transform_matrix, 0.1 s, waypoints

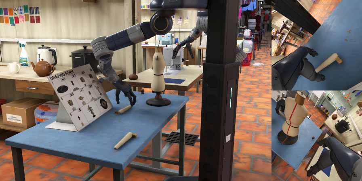R 330 -331 276, 0 0 -100, 86 50 0, 96, tips 15 -12 123, 21 106 124, 4 106 125, -13 106 122, -28 105 102. L 397 151 52, 6 -18 -98, 94 33 0, 79, tips 15 -1 125, 23 -93 127, 6 -97 125, -10 -40 67, -21 -39 60. Base. Camera -770 1260 520, 68 -70 -24, -72 -70 -1
right matrix: -0.502 0.865 -0.001 0.330 0.865 0.502 0.005 -0.331 0.005 0.001 -1.000 0.276; gripper: 0.096; thumb: 0.015 -0.012 0.123; index: 0.021 0.106 0.124; middle: 0.004 0.106 0.125; ring: -0.013 0.106 0.122; little: -0.028 0.105 0.102
left matrix: -0.329 0.942 0.060 0.397 0.925 0.335 -0.179 0.151 -0.189 -0.003 -0.982 0.052; gripper: 0.079; thumb: 0.015 -0.001 0.125; index: 0.023 -0.093 0.127; middle: 0.006 -0.097 0.125; ring: -0.010 -0.040 0.067; little: -0.021 -0.039 0.060
base: 0.000 0.000 0.000

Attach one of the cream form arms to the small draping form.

right matrix: -0.502 0.865 -0.001 0.331 0.865 0.502 0.005 -0.331 0.005 0.001 -1.000 0.276; thumb: 0.015 -0.011 0.124; index: 0.021 0.106 0.125; ring: -0.013 0.107 0.122; little: -0.027 0.105 0.102
left matrix: -0.320 0.945 0.063 0.396 0.929 0.326 -0.177 0.151 -0.188 0.001 -0.982 0.032; gripper: 0.057; thumb: 0.015 -0.014 0.124; index: 0.023 -0.084 0.125; middle: 0.006 -0.082 0.125; little: -0.021 -0.039 0.061
